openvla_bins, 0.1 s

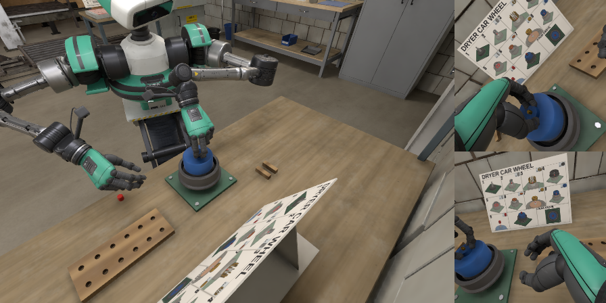R -251 64 634, 65 25 72, 48 59 -64, 28, tips 15 25 125, 23 68 126, 6 68 126, -10 41 66, -21 39 60. L -95 -2 692, 0 74 67, -48 -59 65, 19, tips 14 -30 124, 24 -62 125, 6 -66 125, -10 -43 56, -22 -42 51. Base. Camera 1471, 0 -74 -68

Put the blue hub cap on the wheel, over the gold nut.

121 131 132 118 115 134 95 128 128 128 128 128 128 128 128 128 128 128 128 128 128 128 128 127 128 128 128 128 15 128 138 131 129 123 129 128 122 131 128 128 128 128 128 128 128 128 128
